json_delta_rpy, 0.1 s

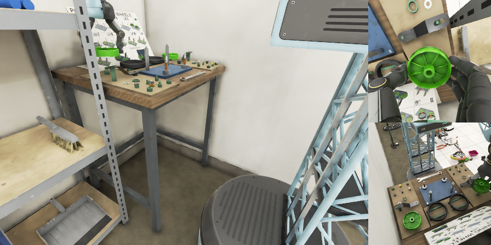R 803 58 914, 0 0 -100, 40 92 0, 100, tips 0 -64 176, 30 53 178, 0 60 178, -30 52 178. Base. Camera 146 586 1012, 40 -78 -49, -88 -48 3

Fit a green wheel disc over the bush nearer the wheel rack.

{"arm": {"position": {"x": -12.5, "y": -6.5, "z": 9.4}, "rotation": {"roll": 0.0, "pitch": -0.1, "yaw": 1.0}, "grip": 0.56}}
